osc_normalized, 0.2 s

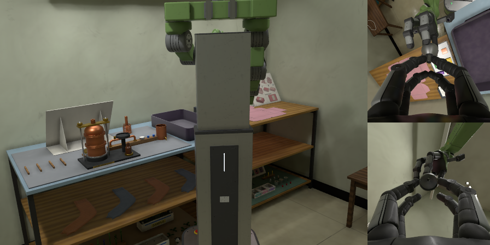R 595 -148 1160, 53 21 82, -76 -31 57, 35, tips 18 -25 147, 18 26 147, -18 25 146, -18 -25 146. L 624 -122 1189, -4 -25 -97, -13 96 -24, 6, tips 18 11 147, 18 -11 147, -18 -7 146, -18 5 146. Base. Camera -1645 190 1454, 96 0 -26, -1 -100 -4

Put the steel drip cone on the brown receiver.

[0.000, 0.000, 0.000, 0.000, 0.000, 0.000, 0.44, 0.000, -0.020, 0.001, 0.000, 0.019, 0.001, 0.000, -0.018, 0.000, 0.000, 0.018, 0.000, 0.000, 0.000, 0.000, 0.000, 0.000, 0.000, 1.00, 0.000, 0.000, 0.000, 0.000, 0.000, 0.000, 0.000, 0.000, 0.000, 0.000, 0.000, 0.000, 0.000, 0.000, 0.000]
